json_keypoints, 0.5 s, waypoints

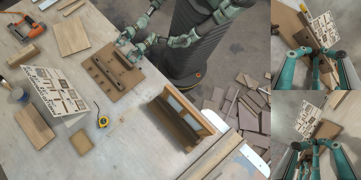R 618 -152 61, 96 25 -9, -8 -2 -100, 7, tips 0 -11 146, 11 6 146, -10 6 146. L 605 12 50, 96 26 -8, 8 2 100, 27, tips 0 21 147, 19 -11 147, -18 -11 147. Base. Camera 798 641 1157, -11 -32 -94, -90 42 -4
{"right": {"points": [502.8, -182.2, 71.8, 619.5, -151.4, 75.0, 617.2, -152.0, 47.8], "thumb": [0.0, -10.5, 146.4], "index": [10.8, 6.4, 146.3], "middle": [-10.2, 6.1, 145.8]}, "left": {"points": [489.7, -20.1, 59.5, 606.8, 12.2, 73.0, 603.2, 11.1, 26.5], "thumb": [0.0, 21.1, 146.8], "index": [18.7, -10.8, 146.5], "middle": [-18.3, -10.7, 146.7]}, "base": [0.0, 0.0, 0.000]}

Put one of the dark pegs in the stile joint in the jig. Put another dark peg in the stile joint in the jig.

{"right": {"points": [502.4, -181.9, 72.0, 618.9, -151.1, 71.5, 617.2, -151.6, 51.6], "thumb": [1.0, 4.7, 138.2], "index": [-8.2, -4.7, 134.2], "middle": [7.0, -4.1, 134.0]}, "left": {"points": [495.2, -18.4, 59.0, 612.0, 13.9, 68.0, 609.0, 13.0, 30.2], "thumb": [0.0, 16.1, 146.8], "index": [14.7, -8.8, 146.5], "middle": [-14.3, -7.7, 146.7]}, "base": [-0.1, -0.1, 0.000]}
